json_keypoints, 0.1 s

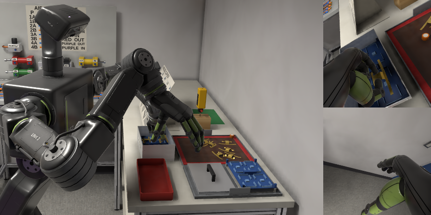R 461 -170 363, 0 0 -100, 100 0 0, 96, tips 15 -12 123, 21 106 124, 4 106 125, -13 107 122, -28 104 102. L 291 449 80, 22 2 -98, 38 -92 6, 4, tips 18 -32 106, 18 -59 108, 6 -43 69, -10 -41 61, -21 -40 56. Base. Camera 612 -1026 754, -21 92 -33, 97 24 5
{"right": {"points": [461.6, -169.7, 483.2, 403.3, -169.8, 363.3, 519.3, -169.8, 363.1], "thumb": [15.0, -12.0, 123.1], "index": [21.1, 105.6, 124.2], "middle": [4.0, 106.2, 125.3], "ring": [-12.5, 106.7, 121.6], "little": [-28.1, 104.4, 102.2]}, "left": {"points": [265.4, 446.6, 197.1, 295.8, 438.4, 80.6, 286.8, 460.5, 79.2], "thumb": [17.6, -32.3, 106.5], "index": [18.2, -58.9, 107.8], "middle": [6.5, -43.5, 68.6], "ring": [-10.3, -41.4, 61.1], "little": [-21.5, -39.8, 55.6]}, "base": [0.0, 0.0, 0.000]}

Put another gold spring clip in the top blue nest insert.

{"right": {"points": [462.0, -169.2, 483.0, 403.8, -169.3, 363.1, 519.8, -169.3, 362.9], "thumb": [14.9, -11.9, 123.1]}, "left": {"points": [270.1, 443.1, 172.6, 300.0, 437.1, 56.0, 291.7, 456.6, 54.8], "thumb": [17.6, -33.5, 105.4], "index": [18.3, -55.7, 106.3], "middle": [6.4, -43.5, 68.5], "ring": [-10.5, -41.6, 60.9], "little": [-20.5, -39.2, 55.7]}, "base": [-0.1, 0.1, 0.000]}
